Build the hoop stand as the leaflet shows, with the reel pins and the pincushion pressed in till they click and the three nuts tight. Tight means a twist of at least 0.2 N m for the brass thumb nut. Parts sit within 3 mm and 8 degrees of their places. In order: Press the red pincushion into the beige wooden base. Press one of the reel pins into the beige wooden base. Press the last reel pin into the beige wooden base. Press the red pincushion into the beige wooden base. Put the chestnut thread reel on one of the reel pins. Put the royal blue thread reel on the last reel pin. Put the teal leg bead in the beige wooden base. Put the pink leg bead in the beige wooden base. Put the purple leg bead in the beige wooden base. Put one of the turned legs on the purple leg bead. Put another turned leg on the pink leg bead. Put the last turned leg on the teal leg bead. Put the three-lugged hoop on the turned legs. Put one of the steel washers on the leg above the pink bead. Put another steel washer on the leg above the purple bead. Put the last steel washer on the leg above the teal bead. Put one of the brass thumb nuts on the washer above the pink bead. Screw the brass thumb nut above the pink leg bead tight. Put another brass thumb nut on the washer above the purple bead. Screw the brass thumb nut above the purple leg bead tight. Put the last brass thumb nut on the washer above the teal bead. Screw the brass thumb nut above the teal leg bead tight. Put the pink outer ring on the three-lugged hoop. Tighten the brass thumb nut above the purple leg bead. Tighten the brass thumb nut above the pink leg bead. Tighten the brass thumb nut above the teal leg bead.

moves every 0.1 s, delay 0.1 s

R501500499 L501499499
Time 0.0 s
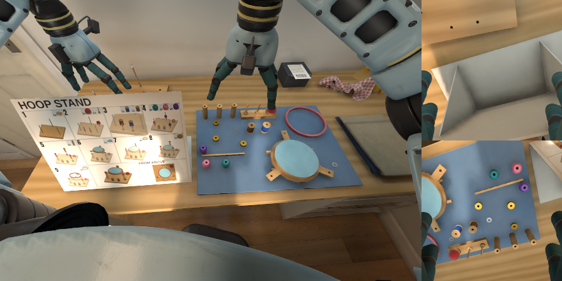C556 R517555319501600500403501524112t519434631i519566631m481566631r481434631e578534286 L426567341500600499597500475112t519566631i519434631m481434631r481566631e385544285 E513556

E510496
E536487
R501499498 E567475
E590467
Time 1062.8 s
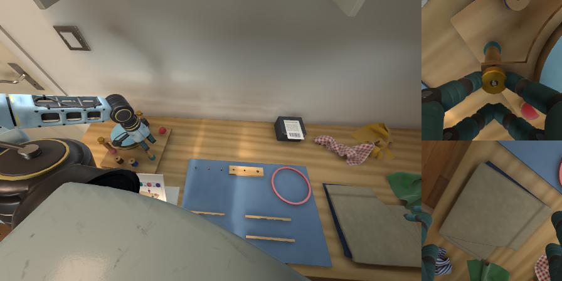C557 R635604250500600500449500586112t519434631i519566631m481566631r481434631e614543176 L433640339506600507428499569013t519517630i519487631m481498630r481507631e385544289 E529557

L500501499500507500500
L501501499500510499500
L500501498501508499500
L500501499
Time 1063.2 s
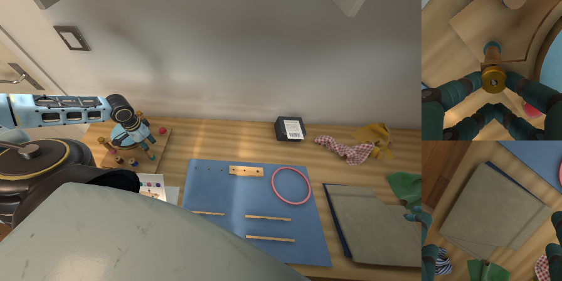C557 R635604250500600500449500586112t519434631i519566631m481566631r481434631e614543176 L434640339506600506432500574013t519517630i519487631m481498630r481507631e386544289 E529557

L499501499500502500500
hold
L499501499
hold
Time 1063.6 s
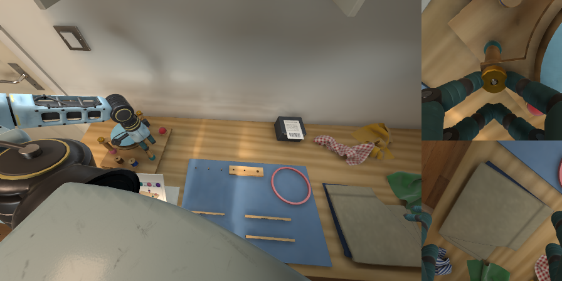C557 R635604250500600500449500586112t519434631i519566631m481566631r481434631e614543176 L434640339506600506435500576013t519517630i519487631m481498630r481507631e386544289 E529557

L499501499501503500500
L500501498501508499500
L500501497500511499500
L500501498
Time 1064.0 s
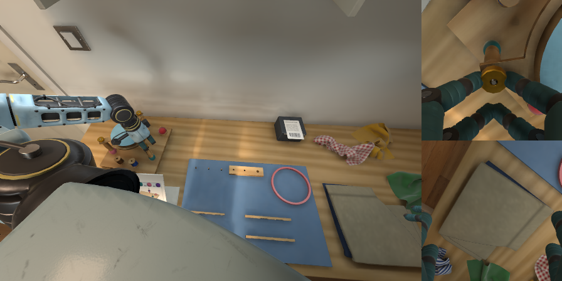C557 R635604250500600500449500586112t519434631i519566631m481566631r481434631e614543176 L434640339506600506438499579013t519517630i519487631m481498630r481506630e385543289 E529557

hold
hold
hold
hold
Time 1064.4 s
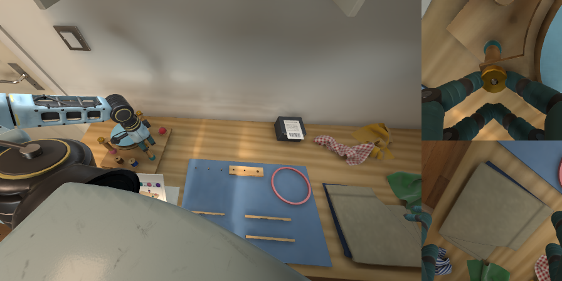C557 R635604250500600500449500586112t519434631i519566631m481566631r481434631e614543176 L434640338507600505444500583013t519517630i519487631m481498630r481506630e386543289 E529557

hold
hold
hold
hold
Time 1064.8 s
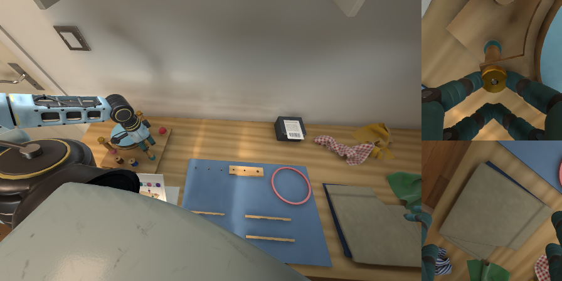C557 R635604250500600500449500586112t519434631i519566631m481566631r481434631e614543176 L434640338507600505443500582013t519517630i519488630m481498630r481506630e386543289 E529557

hold
hold
hold
hold
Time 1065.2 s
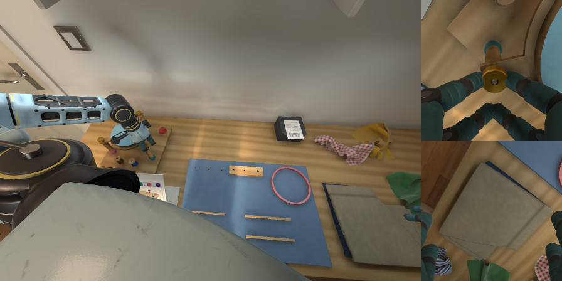C557 R635604250500600500449500586112t519434631i519566631m481566631r481434631e614543176 L434640338507600505443500582013t519517630i519488630m481497630r481506630e386543289 E529557

hold
L499501500501501500500
L499501499501504500500
L500501499500507500500
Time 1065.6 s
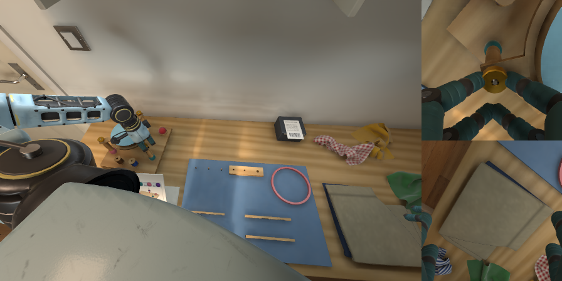C557 R635604250500600500449500586112t519434631i519566631m481566631r481434631e614543176 L434640338507600506444499583013t519517630i519488630m481497631r481506630e386543289 E529557

L500501499500506500500
hold
hold
L499500500500501499500
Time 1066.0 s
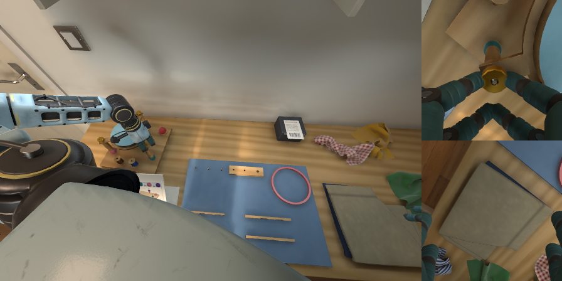C557 R635604250500600500449500586112t519434631i519566631m481566631r481434631e614543176 L434640338507600505449499586013t519517630i519488630m481497631r481505630e386543289 E529557

hold
hold
L499501499
hold
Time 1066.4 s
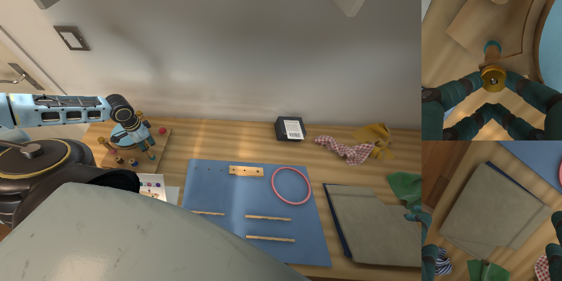C557 R635604250500600500449500586112t519434631i519566631m481566631r481434631e614543176 L435640338508600505450500586013t519517630i519487630m481497631r481505630e386543289 E529557

hold
Lt500495499i500509497m500508496r500492497
Lt500499500i500501500m500499500r500501500
Lt500505500i500495500m500488500r500511500
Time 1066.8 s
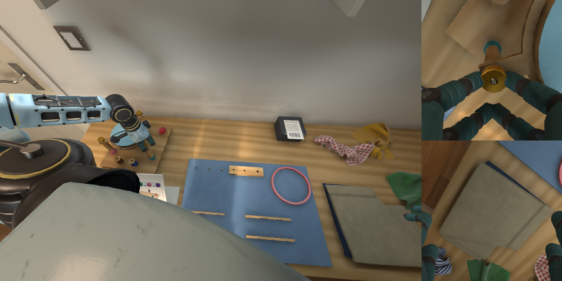C557 R635604250500600500449500586112t519434631i519566631m481566631r481434631e614543176 L434640338507600505450500586014t519517630i519487631m481497631r481505630e386543289 E529557

Lt499513500i500488500m500480500r500518500
Lt499510501i500489500m500482500r500516501
Lt500503501i500493500
Lt500498501i500498500
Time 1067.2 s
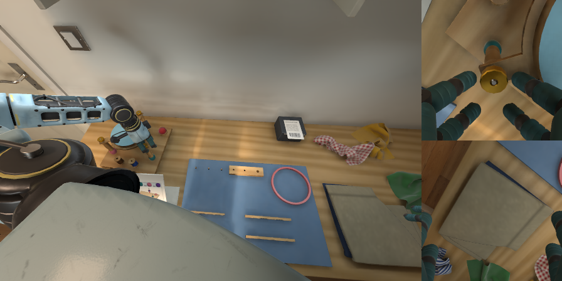C557 R635604250500600500449500586112t519434631i519566631m481566631r481434631e614543176 L434640338507600505450499586035t519527631i519476631m481479631r481521631e386543289 E529557

Lt500497500
Lm500499500
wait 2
L500500499500508500500m500499500r500501500
L500500498500517500500
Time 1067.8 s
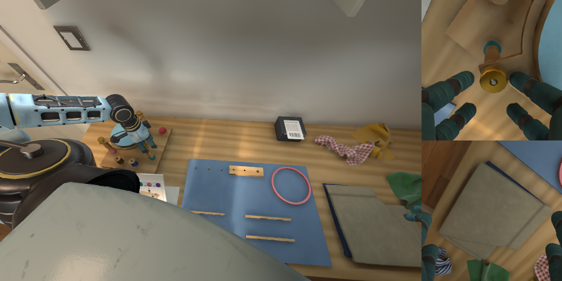C557 R635604250500600500449500586112t519434631i519566631m481566631r481434631e614543176 L434640338507600505450499587033t519525631i519475631m481476631r481524631e386543289 E529557

L501500496500529499500
L501500495500537499500e499502499
L500500494500541499500
L500501493500541500500
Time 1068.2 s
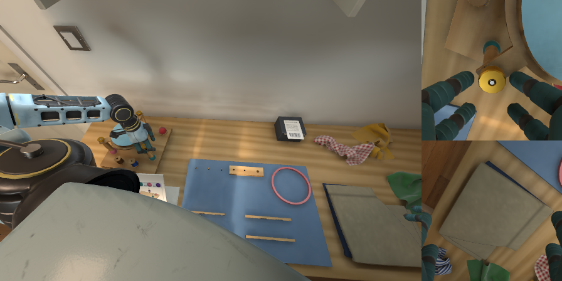C557 R635604250500600500449500586112t519434631i519566631m481566631r481434631e614543176 L435640337509600502485500599033t519525631i519475631m481475631r481525631e386543289 E529557

L498500493500536500500
L498500495500529500500
L498499497500517500500
L499499498500508500500
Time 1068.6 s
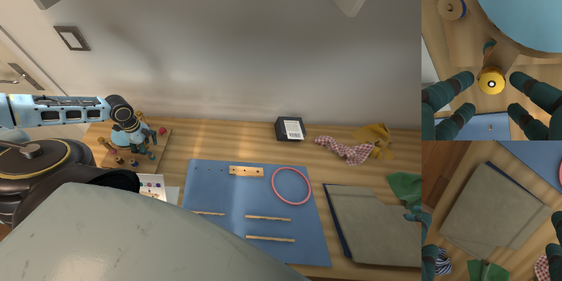C557 R635604250500600500449500586112t519434631i519566631m481566631r481434631e614543176 L435641335509600498527500596033t519525631i519475631m481475631r481525631e386543289 E529557

hold
hold
hold
Lt500495500i500505500m500505500r500495500
hold
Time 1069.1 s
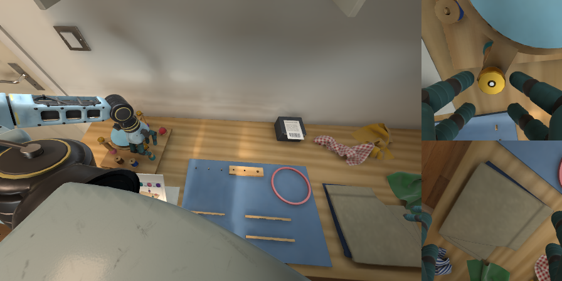C557 R635604250500600500449500586112t519434631i519566631m481566631r481434631e614543176 L435641335509600497531500595033t519524631i519475631m481475631r481525631e386543289 E529557

Lt500495500i500505500m500505500r500495500
Lt500495500i500505500m500505500r500495500
Lt500500499i500505500m500505500r500495500
Lt500501500i500500499m500505500r500495500
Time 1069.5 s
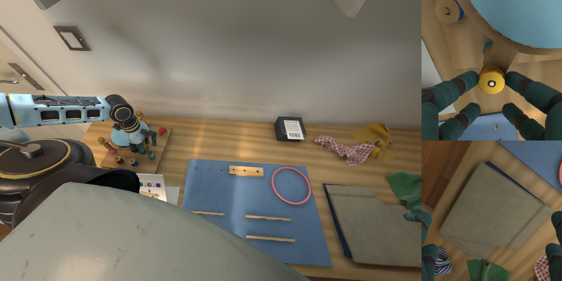C557 R635604250500600500449500586112t519434631i519566631m481566631r481434631e614543176 L435641335509600497531500595023t519519631i519480632m481481631r481518631e386543289 E529557

Li500500499m500505500r500495500
Lm500505500r500495500
Lm500505500r500495500
Lm500505500r500495500
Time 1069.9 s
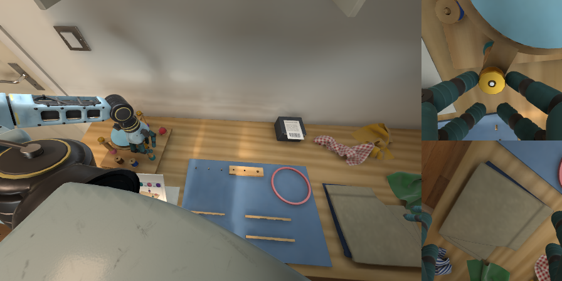C557 R635604250500600500449500586112t519434631i519566631m481566631r481434631e614543176 L435641335509600497530500595025t519521631i519480631m481487631r481512631e386543289 E529557

Lm500505500r500495500
Lm500505500r500495500
Lm500505500r500495500
Lt500496499i500505499m500504498r500496498
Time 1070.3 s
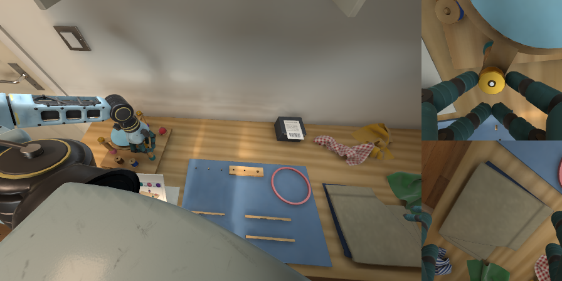C557 R635604250500600500449500586112t519434631i519566631m481566631r481434631e614543176 L435641335509600497530500595025t519521631i519479631m481493631r481507632e386543289 E529557

Lt500492498i500511497m500509495r500491495
Lt500490496i500515495m500513492r500486492
Lr500487493
Lt500490497i500515495m500513494
Lr500487494
hold
Lt500485494i500524490m500521488r500479488
Lt500478490i500533482m500529480r500470479
Li500533482m500530479
Lt500478490
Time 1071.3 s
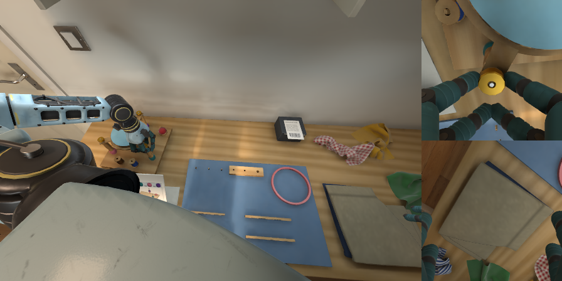C557 R635604250500600500449500586112t519434631i519566631m481566631r481434631e614543176 L435641334509600497530500595019t519517630i519482631m481495630r481505630e386543289 E529557

Li500533482r500470479
Lt500481492i500530485m500527482r500473482
Lt500479490i500533482m500530479r500470478
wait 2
L500499498500505500500
L500499497500509500500
L500499497500508500500
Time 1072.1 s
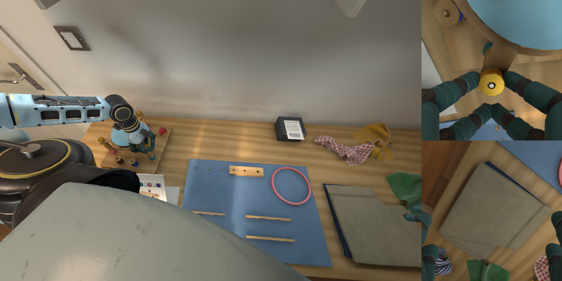C557 R635604250500600500449500586112t519434631i519566631m481566631r481434631e614543176 L435641334509600497534500594018t519517630i519483631m481495630r481505630e386543289 E529557

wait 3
Lt499484493i500525487m500523485r500476485
Lt500494498i500509497m500508496r500491496
Lt500501500i500499500m500499500r500501500
Lt500503500i500497500m500497500r500503500
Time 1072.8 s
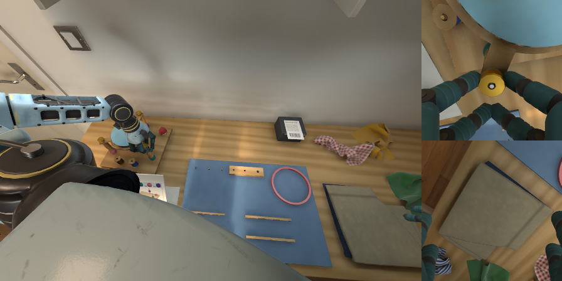C557 R635604250500600500449500586112t519434631i519566631m481566631r481434631e614543176 L435641334508600496538500592019t519518630i519482631m481494630r481505630e386543289 E529557

Lt500504500i500495500m500496500r500505500
Lt499510500i500490500m500484500r500517500
Lt499510500i500493500m500484500
Lt499504500i500498500r500513500
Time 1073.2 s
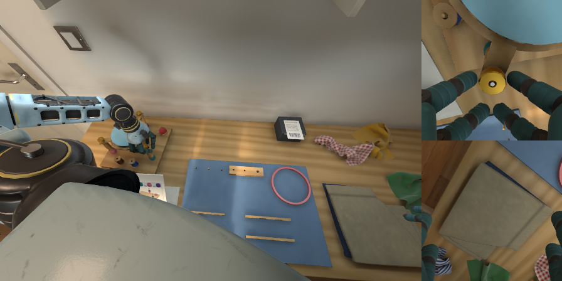C557 R635604250500600500449500586112t519434631i519566631m481566631r481434631e614543176 L435641334509600496538500592031t519524630i519477631m481488631r481512631e386543289 E529557

Lt500497500m500494500
hold
hold
hold
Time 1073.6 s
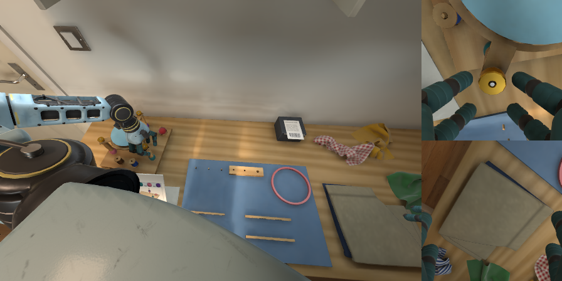C557 R635604250500600500449500586112t519434631i519566631m481566631r481434631e614543176 L435641334509600496538500592036t519526630i519474631m481476631r481524631e386543289 E529557

hold
L500500500501496500500
L501499501501492500500
L501499501500489500500
L500499501500489500500
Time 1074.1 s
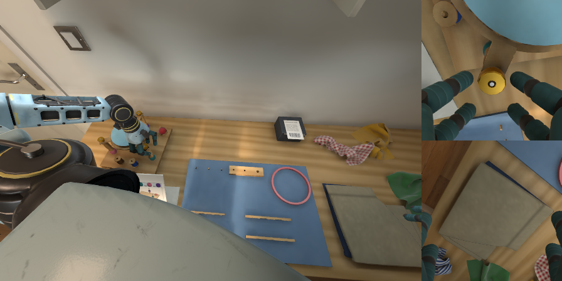C557 R635604250500600500449500586112t519434631i519566631m481566631r481434631e614543176 L435641334509600497535499594034t519525630i519474631m481476631r481525631e386543289 E529557

L499500501500492500500
hold
hold
hold
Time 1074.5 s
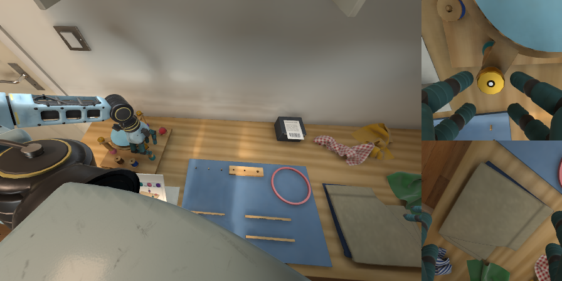C557 R635604250500600500449500586112t519434631i519566631m481566631r481434631e614543176 L435640335509600498524500597034t519525630i519474631m481476631r481525631e386543289 E529557

L500500499
L500500498
L500500498
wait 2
Lt500496500i500505500m500504500r500495500
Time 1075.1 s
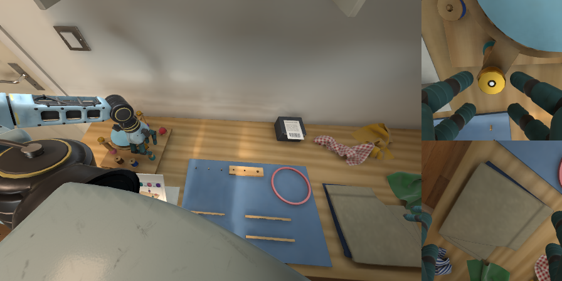C557 R635604250500600500449500586112t519434631i519566631m481566631r481434631e614543176 L435641335509600498524500597034t519525630i519474631m481476631r481525631e386543289 E529557

hold
Lm500504500
Lt500497500i500504500m500504500r500495500
Lt500497500i500504500m500504500
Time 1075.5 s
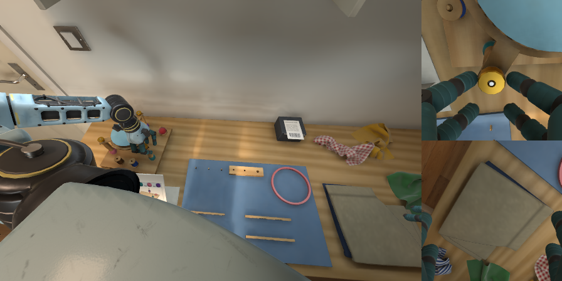C557 R635604250500600500449500586112t519434631i519566631m481566631r481434631e614543176 L435641335509600498524500597026t519521630i519479631m481480631r481520631e386543289 E529557

Lt500497500i500504500m500504500r500495500
Lt500501500i500499500m500504500r500495500
Lm500504500
Lm500504500r500495500
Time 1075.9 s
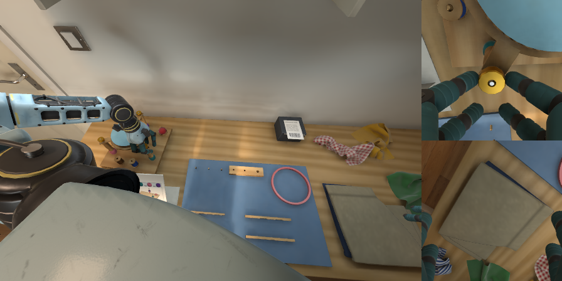C557 R635604250500600500449500586112t519434631i519566631m481566631r481434631e614543176 L435641335509600498524500597025t519520631i519480631m481484631r481515631e386543289 E529557

Lm500504500r500495500
Lt500501500m500504500r500495500
Lm500504500r500495500
Lm500504500r500495500
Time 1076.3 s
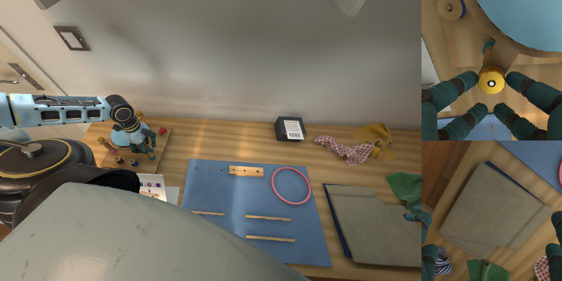C557 R635604250500600500449500586112t519434631i519566631m481566631r481434631e614543176 L435641335509600498524500597026t519521631i519479631m481489631r481509631e386543289 E529557

Lm500504500r500496500
Lt500501500m500504500r500497500
Lm500504500
Lt500499500i500504499m500502499r500497498
Lt500495499i500509497m500508496r500491495
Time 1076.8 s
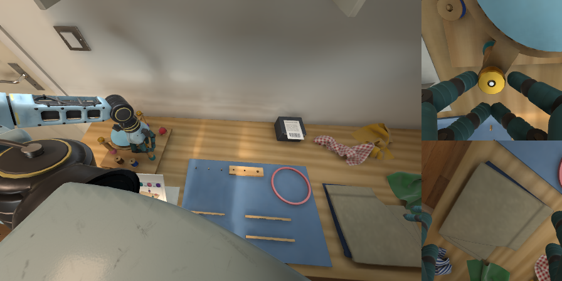C557 R635604250500600500449500586112t519434631i519566631m481566631r481434631e614543176 L435641335509600498524500597027t519522631i519479631m481492631r481506632e386543289 E529557

Lt500496501i500505500m500504500r500498500
Lt500497500i500499500m500503500
Lt500498499i500506498m500506497r500494497
Lt500490496i500518493m500517490r500482490
L499500499500503500500t500483493i500530486m500527482r500472481
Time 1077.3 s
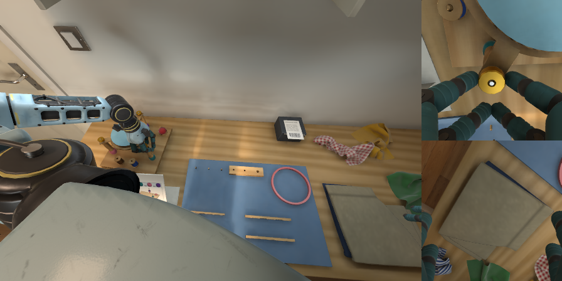C557 R635604250500600500449500586112t519434631i519566631m481566631r481434631e614543176 L435641335509600498524500597023t519519631i519480631m481493632r481506632e386543289 E529557

L499500497500517500500t500480491i500533482m500531478r500469477
L498499495500530500500t500480491i500533482m500531478r500468477
L499499495500530500500
L500499496500521499500t500487495i500523490m500522487r500478487
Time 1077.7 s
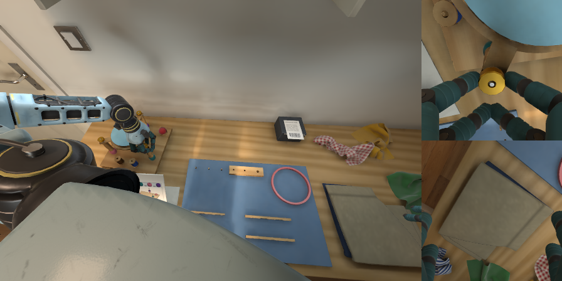C557 R635604250500600500449500586112t519434631i519566631m481566631r481434631e614543176 L435641334508600497541500591019t519518630i519483630m481495630r481504630e386543290 E529557

L500499497500511500500t500496498i500508497m500508496r500492496
L500500498500506500500t500502500i500498500m500499500r500501500
Lt500503500i500496500m500497500r500503500
L499500499t500505501i500495500m500495500r500505500
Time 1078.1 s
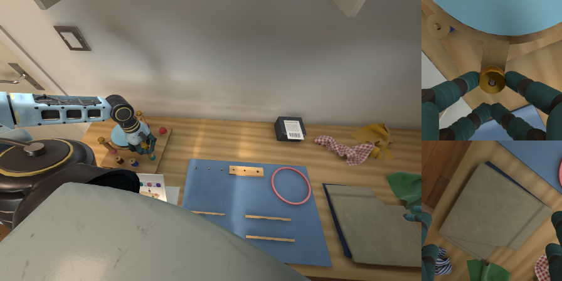C557 R635604250500600500449500586112t519434631i519566631m481566631r481434631e614543176 L435641333508600495558500582021t519519629i519481631m481493631r481506631e386543290 E529557

Lt499510501i500491500m500484500r500518500
Lt499506501i500494500m500484500
Lt499500501i500499500m500488500
L500499499
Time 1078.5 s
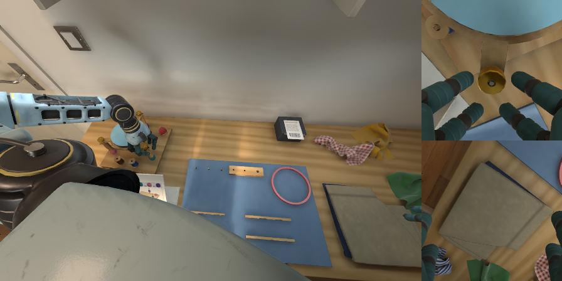C557 R635604250500600500449500586112t519434631i519566631m481566631r481434631e614543176 L435641333508600495559500581037t519527631i519474631m481481631r481519631e386543290 E529557

L500498499t500498500e498503497
L500495500
L500491500r500501500
L500488499
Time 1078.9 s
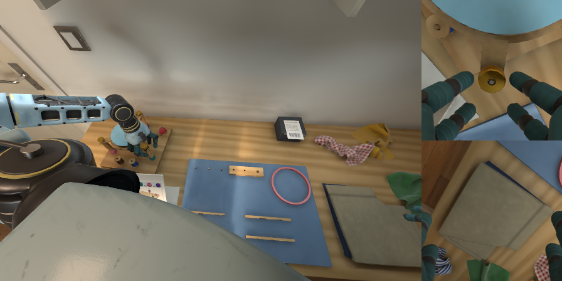C557 R635604250500600500449500586112t519434631i519566631m481566631r481434631e614543176 L435640333508600495559500581033t518525631i519475631m481475631r481524631e386544289 E529557

L503485499501498500500
L507483499501495500500
L511484498500492500500
L516487497500489501500t500499500i500501500m500501500r500498500
